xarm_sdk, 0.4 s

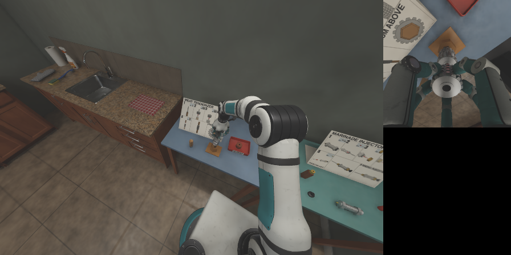R 551 351 238, 0 0 -100, -100 -4 0, 42, tips 0 -28 145, 26 -9 145, 17 23 146, -18 23 146, -28 -9 146. Base. Camera 7 230 982, 52 33 -79, 54 -84 0
arm.set_servo_cartesian([551.4, 351.2, 238.4, 179.9, 0.0, -87.7])
arm.set_gripper_position(224)
arm.move_thumb(0.0, -28.3, 145.1)
arm.move_index(26.3, -8.5, 144.9)
arm.move_middle(17.1, 23.2, 145.6)
arm.move_ring(-18.0, 23.3, 146.0)
arm.move_little(-28.2, -8.6, 146.1)
base.move(0.0, 0.0, 0.0)

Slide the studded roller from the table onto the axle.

arm.set_servo_cartesian([551.4, 351.8, 233.1, 179.9, 0.0, -87.7])
arm.set_gripper_position(146)
arm.move_thumb(0.0, 1.6, 126.1)
arm.move_index(-11.7, 2.6, 117.8)
arm.move_middle(-11.9, -8.8, 114.6)
arm.move_ring(9.0, -11.7, 112.0)
arm.move_little(14.8, 3.3, 111.2)
